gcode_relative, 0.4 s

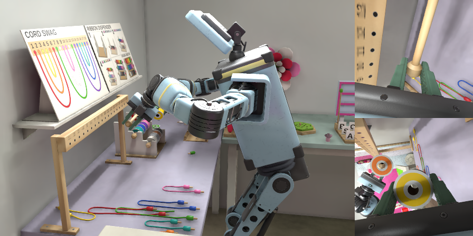R 445 24 241, 24 90 -36, 2 -38 -93, 57. L 486 329 278, 67 -2 -74, -74 -4 -67, 24. Base. Camera 42 1550 685, 19 -94 -29, -98 -19 -2

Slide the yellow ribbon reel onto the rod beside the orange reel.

T1 G91 G1 X11.7 Y0.4 Z11.5 A4.6 B0.1 C-1.5 S47.1
T2 G91 G1 X0.0 Y0.0 Z0.0 A0.0 B0.0 C0.0 S0.0
